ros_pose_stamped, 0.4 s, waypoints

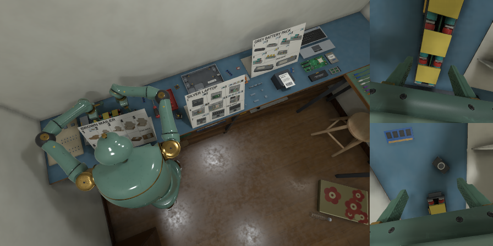R 554 -43 106, 0 0 -100, -100 0 0, 95. L 561 187 56, 0 0 -100, -100 2 0, 70. Base. Camera -105 -274 1354, 29 -8 -95, -34 -94 -2
right_pose: {position: {x: 0.5544, y: -0.0434, z: 0.1063}, orientation: {x: 0.707, y: -0.707, z: 0.000, w: 0.002}}
right_gripper: {position: 0.0950}
left_pose: {position: {x: 0.5613, y: 0.1867, z: 0.0563}, orientation: {x: 0.701, y: -0.713, z: 0.001, w: 0.001}}
left_gripper: {position: 0.0697}
base: {forward: 0.0000, left: 0.0000, turn_left: 0.000}

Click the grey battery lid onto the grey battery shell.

right_pose: {position: {x: 0.5545, y: -0.0435, z: 0.1065}, orientation: {x: 0.707, y: -0.707, z: 0.000, w: 0.002}}
left_pose: {position: {x: 0.5600, y: 0.2593, z: 0.0596}, orientation: {x: 0.747, y: -0.665, z: -0.001, w: -0.001}}
base: {forward: 0.0000, left: -0.0001, turn_left: 0.000}
